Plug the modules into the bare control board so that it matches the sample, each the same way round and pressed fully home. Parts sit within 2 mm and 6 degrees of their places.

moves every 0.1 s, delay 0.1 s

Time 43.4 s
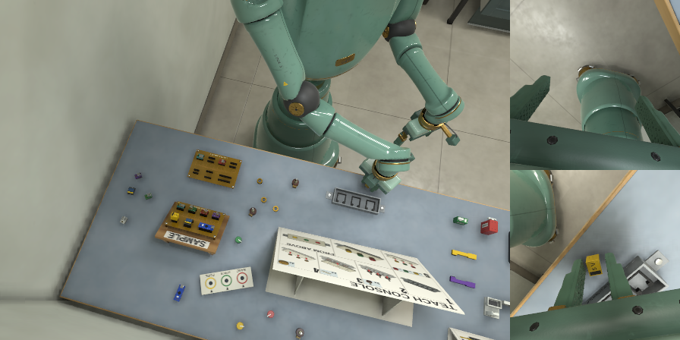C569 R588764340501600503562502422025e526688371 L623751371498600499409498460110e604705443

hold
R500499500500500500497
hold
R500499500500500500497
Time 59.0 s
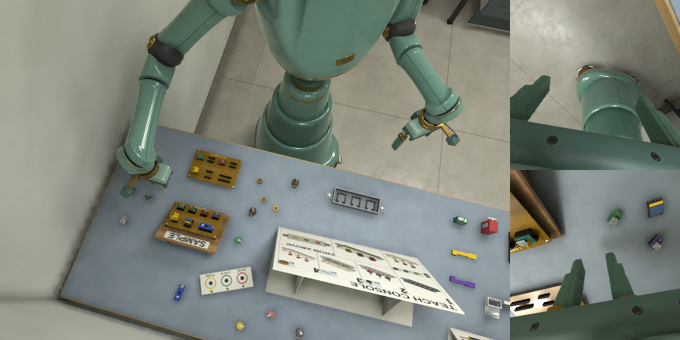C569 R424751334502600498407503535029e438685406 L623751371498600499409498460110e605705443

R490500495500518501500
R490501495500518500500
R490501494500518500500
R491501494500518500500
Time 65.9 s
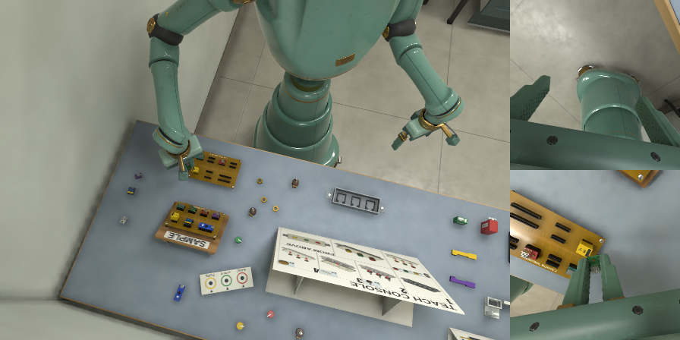C569 R447751349504600500411503454015e437683420 L623751371498600499409498460110e605705443

R514499510500481500500
R514500510500481500500
R514500509500481500500
R514500509501481500500
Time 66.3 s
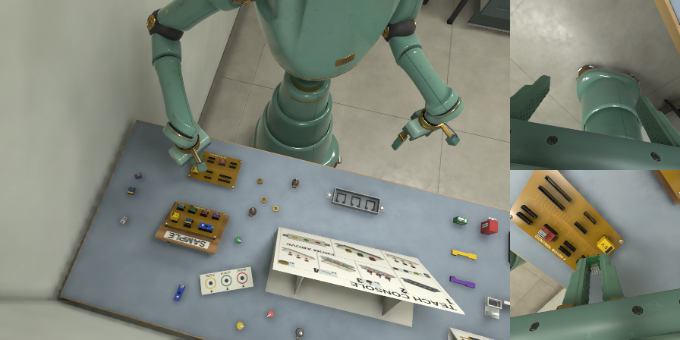C569 R453750353504600501428504431015e437682423 L623751371498600499409498460110e604705443

R514499509501481499500
R514499508500481499500
R514502508500481500500e501500503
R512505508500482500500e502501502
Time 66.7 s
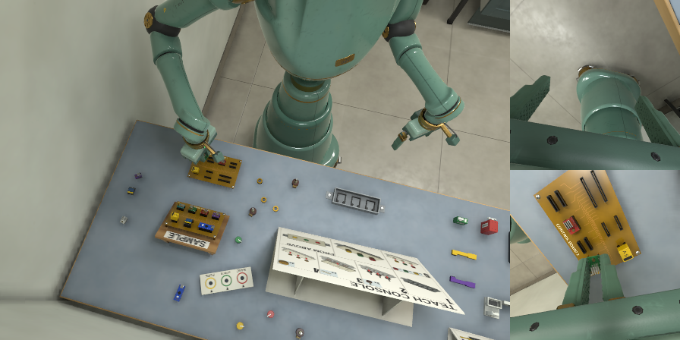C569 R460750357504600503451504413015e435680424 L623751371498600499409498460110e604705443

R508510505500484500500e502502501
R503514503500487500500e503503499
R502514501500492499500
R501510501500496500500
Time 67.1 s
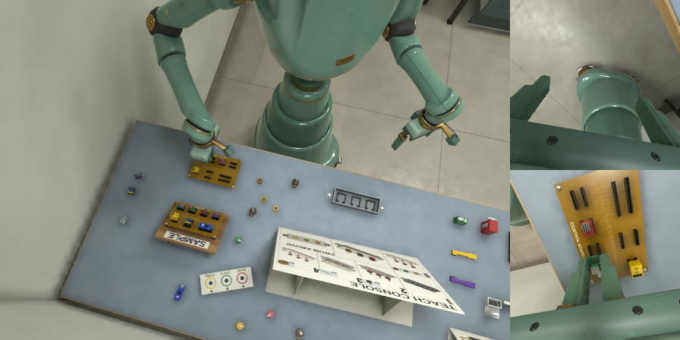C569 R462755360503600504471505405015e437681424 L623751371498600499409498460110e604705443

R501505500
R500501500500500500500
R500500500
hold
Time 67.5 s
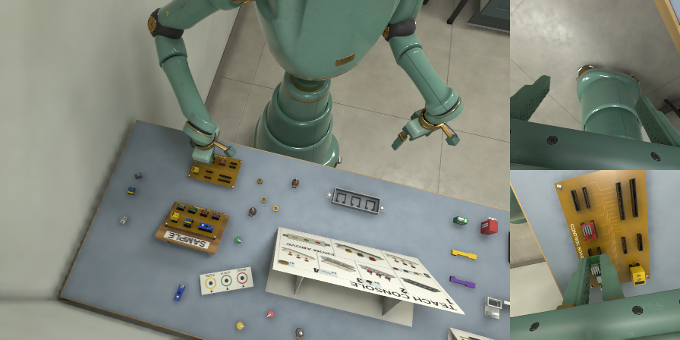C569 R463757360503600504473505404015e437682424 L623751371498600499409498460110e605705443

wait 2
R500501500
R500503500
R500504500
R500504500
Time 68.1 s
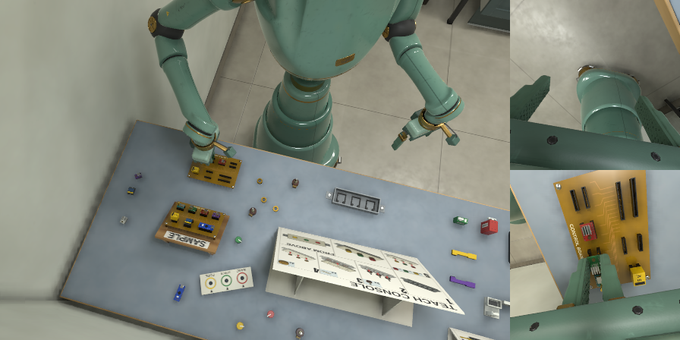C569 R463758360503600504473505404015e437682424 L623751371498600499409498460110e605705443

hold
hold
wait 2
R499500501
hold
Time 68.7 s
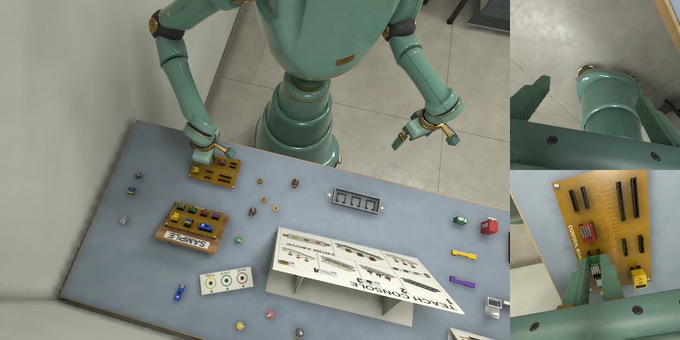C569 R463759360503600504473505404015e438683424 L623751371498600499409498460110e605705443

R500501500
R500502500
R500503500
R500503500
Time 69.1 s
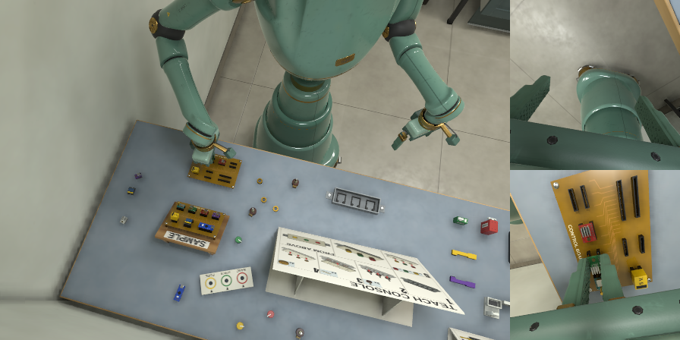C569 R462760360503600504473505404015e438683424 L623751371498600499409498460110e605705443

R500500500
hold
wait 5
R500501500
R500504500
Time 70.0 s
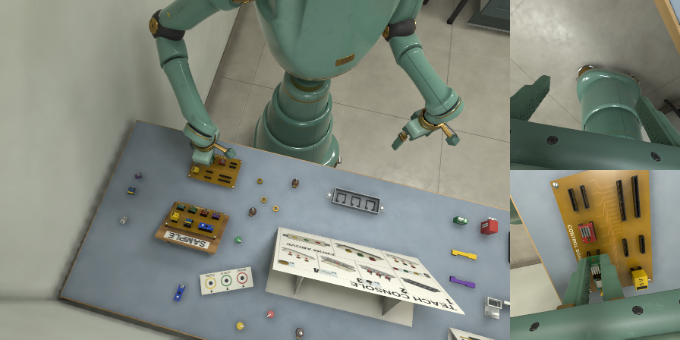C569 R462760360503600504473505404015e438683424 L623751371498600499409498460110e605705443

R500506501
R500506501
hold
R500504501
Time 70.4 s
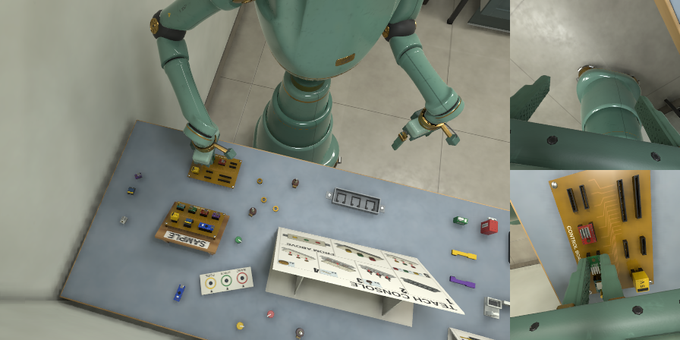C569 R462761360503600504473504404015e438683424 L623751371498600499409498460110e605705443

R500505501
hold
R500506501
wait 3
R500507501
hold
hold
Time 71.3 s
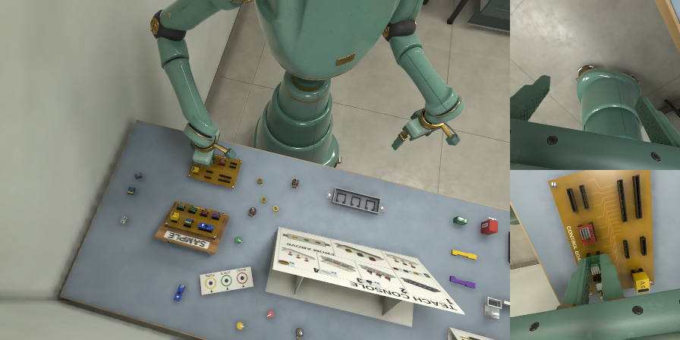C569 R462761360503600503473504404015e439683424 L623751371498600499409498460110e605705443

R500505501
R500503501
R500502501
R501500501
hold
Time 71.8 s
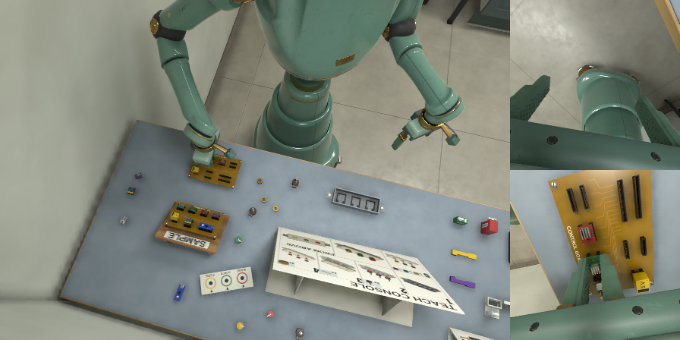C569 R462761360503600504473504404015e438683424 L623751371498600499409498460110e605705443

R501499501
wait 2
R500499501501500499514
R500499501501500499513
R500499501500500500500
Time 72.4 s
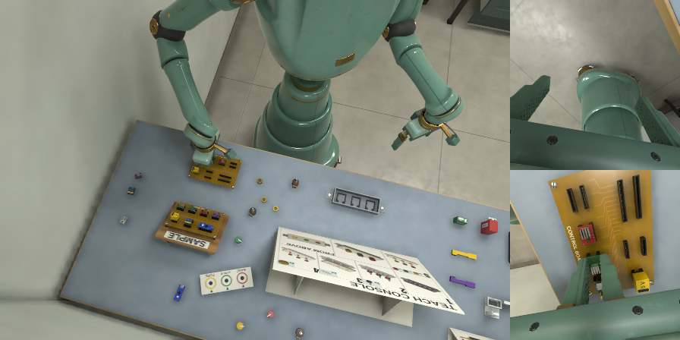C569 R462761360503600504473505404023e438683423 L623751371498600499409498460110e604705443

hold
hold
hold
R500494500
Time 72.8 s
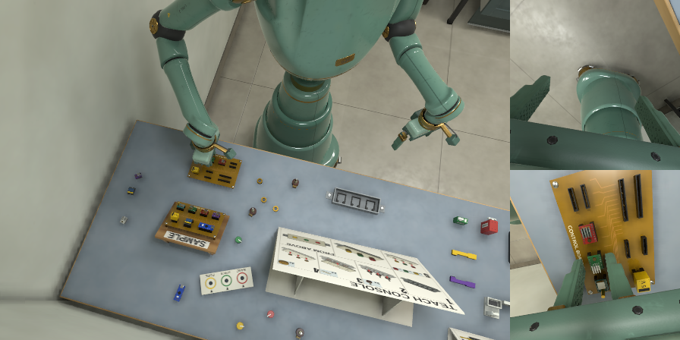C569 R462761360503600504473505404028e438683424 L623751371498600499409498460110e604705443

R500488500
R499482501500503500500
R498480500500507500500
R495483499501511500500
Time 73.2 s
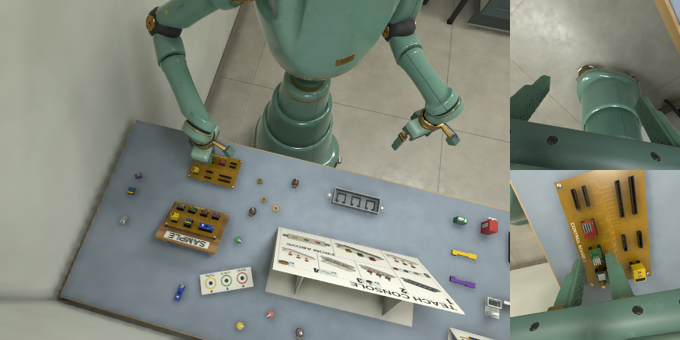C569 R462755360503600504470505405028e436681424 L623751371498600499409498460110e605705443

R493489498501515500500e500499501
R491493497500517500500e503502503
R490496497500518501500
R487498497500518501500
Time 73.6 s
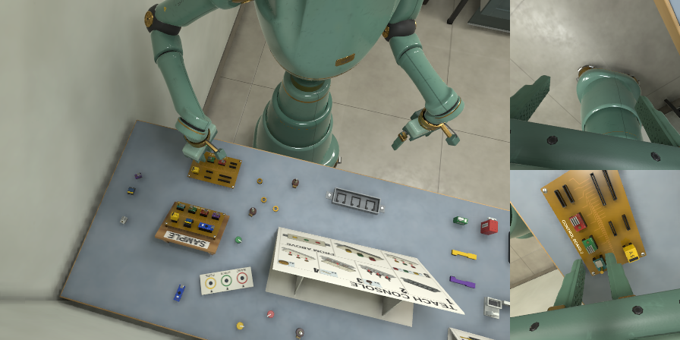C569 R459751359504600504449505414028e436680425 L623751371498600500409498460110e605705443

R485499496500519501500
R485500497501519500500
R485500497500518500500
R485500498500518501500
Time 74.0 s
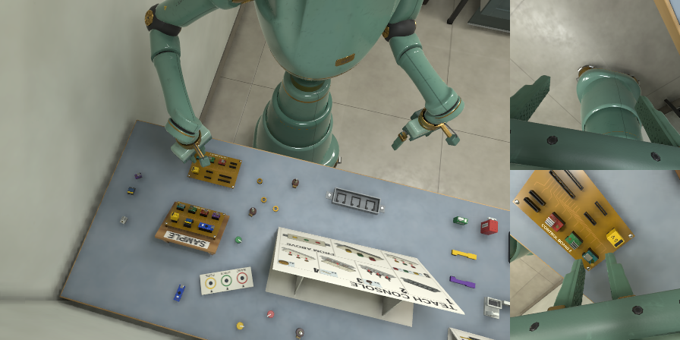C569 R453751357504600503427505432028e436680425 L623751371498600499409498460110e605705443

R485499498500518501500e503503502
R485499497500519500500e504504501
R486500497500519500500
R485501497500518501500
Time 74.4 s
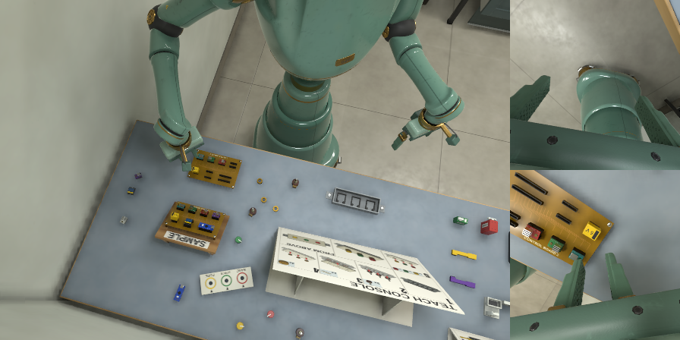C569 R446750355505600502411505454028e437681426 L623751371498600499409498460110e604705443

R486501497500518501500
R485501496500519501500
R485501496500518501500
R485501496500518500500
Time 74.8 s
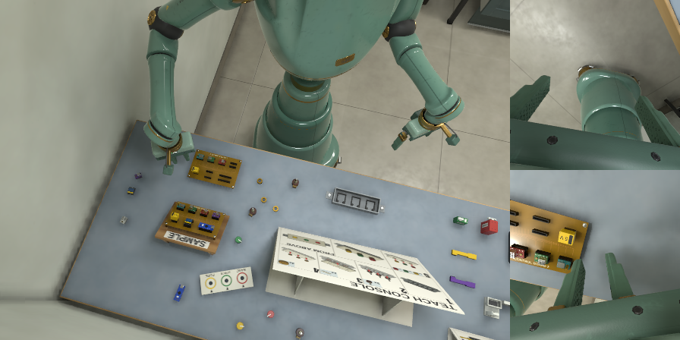C569 R439751354504600501402504480028e437682425 L623751371498600499409498460110e605705443

R485501497500519500500
R485500498500519501500e503504498
R485500498500518501500
R486501498500518501500
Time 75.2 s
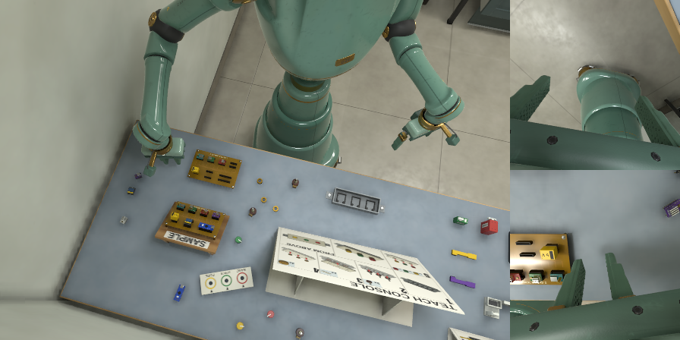C569 R432752352504600500400504508028e438682424 L623751371498600499409498460110e605705443

R486500498500518501500
R486500497500518501500
R485499496500518501500
R485499496500519500500
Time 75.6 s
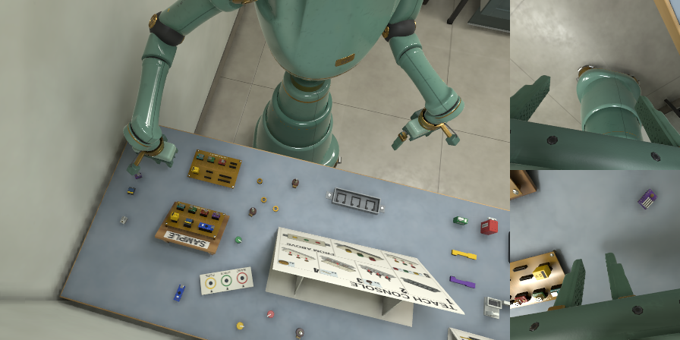C569 R426752351503600499406503534028e438683422 L623751371498600499409498460110e604705443

R486499496500519500500
R486499496500518501500e502503494
R486499496500518501500
R486500497500518501500
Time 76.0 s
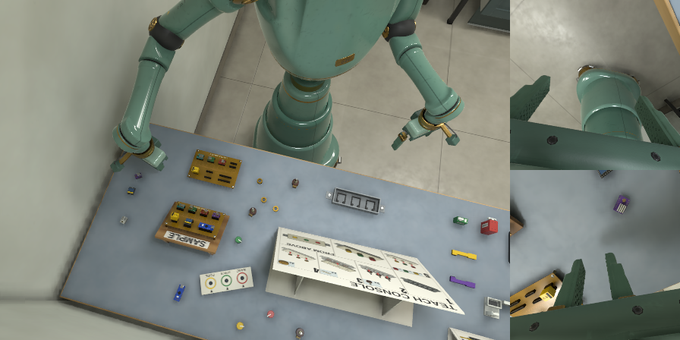C569 R419752349502600499419502559028e438684419 L623751371498600499409498460110e604705443

R485499497499519501500
R484499497499518501500
R484500498500518501500
R484502498500518501500
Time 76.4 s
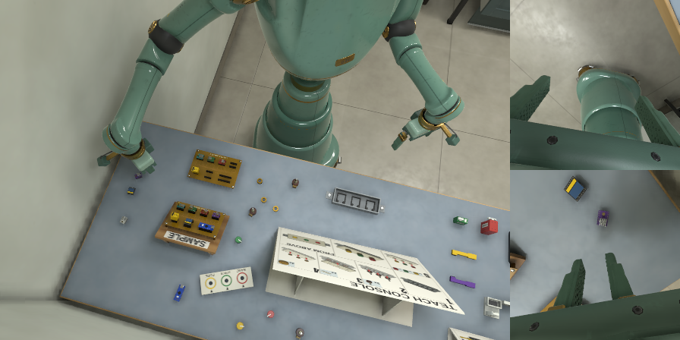C569 R412751348501600498438502579028e438684416 L623751371498600499409498460110e604705443

R484505497500518501500
R483510496500515501500
R483514496500513501500
R485514496500509501500
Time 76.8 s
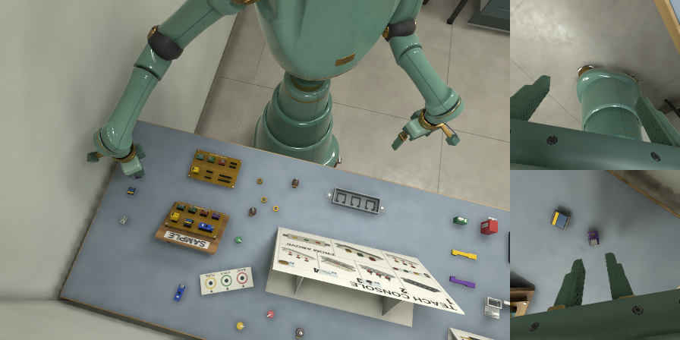C569 R405755347499600498460501591028e437684412 L623751371498600499409498460110e604705443

R489511497499505501500
R495506499
R499501501500501500500
R500500501
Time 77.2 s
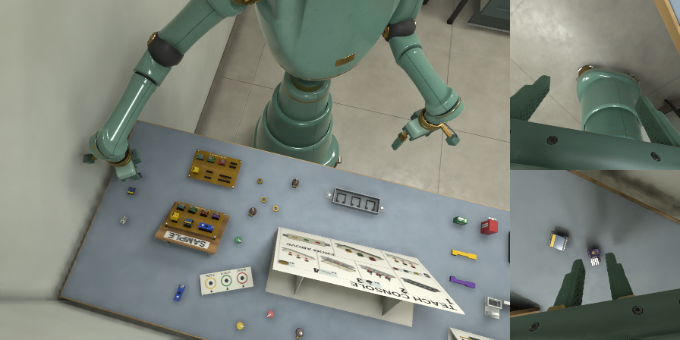C569 R401759346499600498466502594028e438685407 L623751371498600499409498460110e604705443

hold
hold
hold
R501501500
R501502500
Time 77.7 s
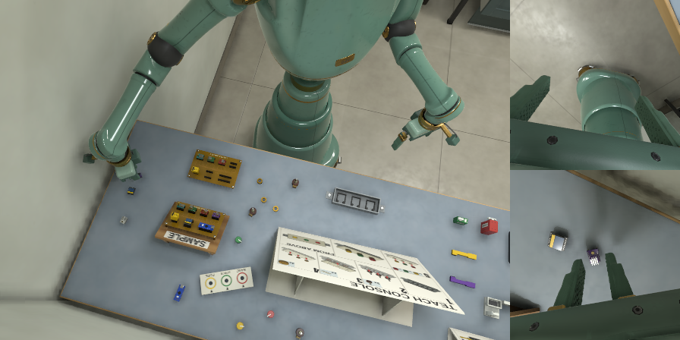C569 R401759346499600498467501594028e438685407 L623751371498600499409498460110e604705443

R502506499
R503509499
R502510499
R500509500
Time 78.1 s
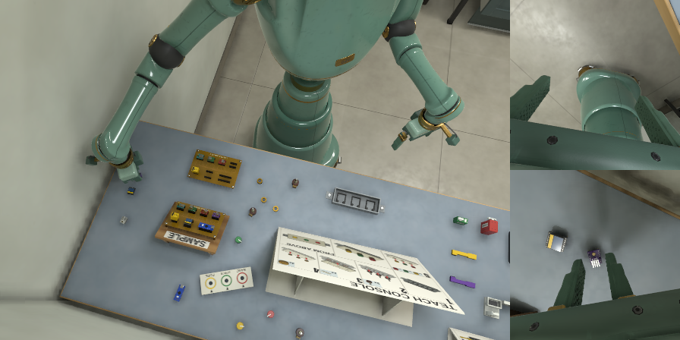C569 R402762346499600498467501594028e438685406 L623751371498600499409498460110e604705443

R500506500
R501504500
hold
hold
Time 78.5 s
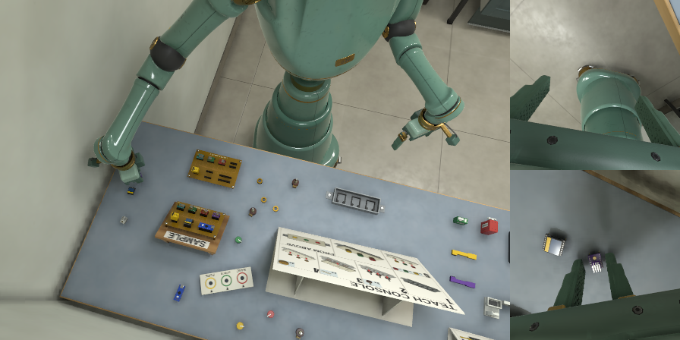C569 R402765346499600498467501594028e439686405 L623751371498600499409498460110e604705443

hold
R498500500500499500500
R497500500
hold
hold
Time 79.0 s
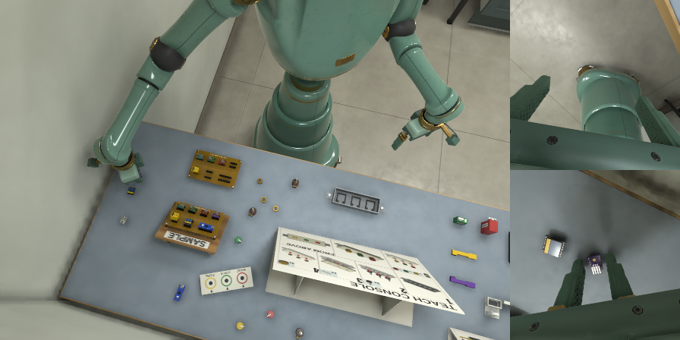C569 R401765346499600498466501594028e439686404 L623751371498600499409498460110e604705443

R500499501
hold
hold
hold
R500500500500500500497
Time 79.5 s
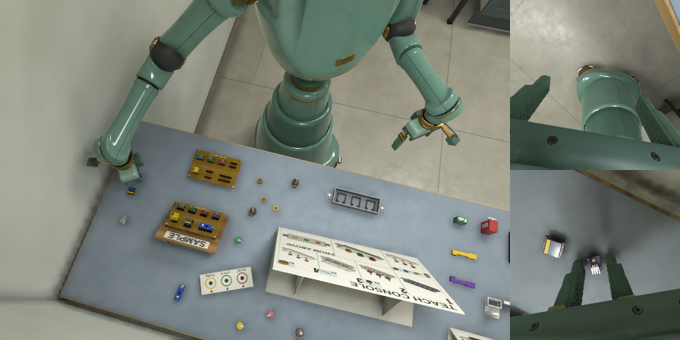C569 R401765346499600498466501594028e439686404 L623751371498600499409498460110e604705443

hold
R500500500500500500497
hold
R500499500500500500497
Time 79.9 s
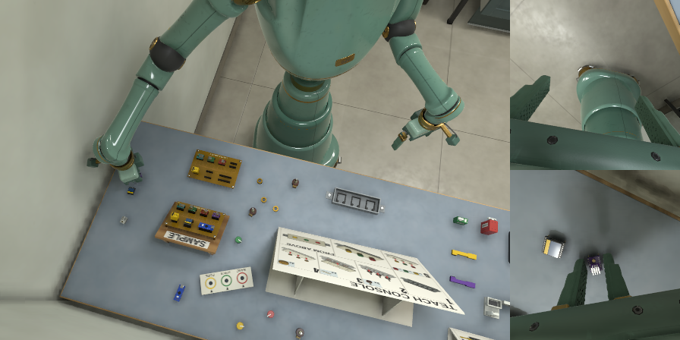C569 R401765346499600498466501594023e439686404 L623751371498600499409498460110e604705443

hold
R500499500500500500497
hold
R500500500500500500497
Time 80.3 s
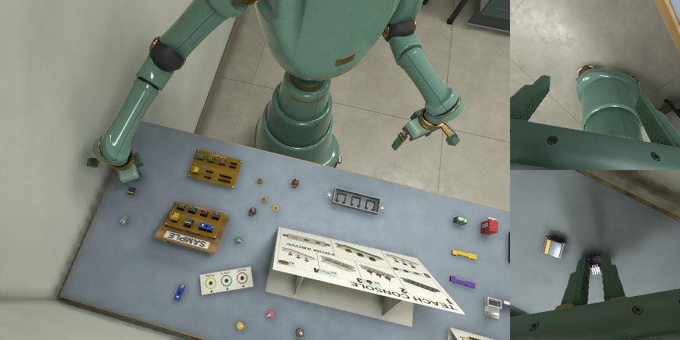C569 R401765346499600498466501594017e439686404 L623751371498600499409498460110e604705443

hold
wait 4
R501496501500500500492
R501490501500500500492
R503483501499501500492
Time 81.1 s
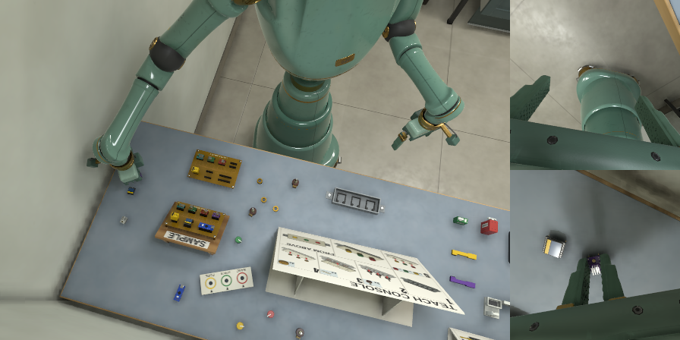C569 R401764346499600498466501594015e439686405 L623751371498600499409498460110e604705443

R507478501499502500500
R513475501500503500500
R519477501501505500500e503502513
R525483502500506499500
